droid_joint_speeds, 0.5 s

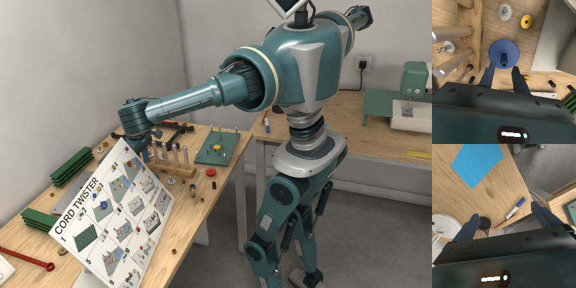R joints 70 88 -97 135 -110 72 -130, 274 -332 150, 0 0 -100, 0 100 0, 110. L joints 76 61 -102 90 82 -66 53, 453 364 89, 0 0 -100, -36 93 0, 36. Torso joints 484. Base. Camera -526 931 869, 60 -58 -55, -73 -68 -7

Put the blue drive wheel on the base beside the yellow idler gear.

[0.00, 0.00, 0.00, 0.00, 0.00, 0.00, 0.00, 0.00, -0.06, -0.04, 0.00, -0.06, -0.01, 0.06, -0.01, 0.68, 0.000, 0.000, 0.000, 0.000]
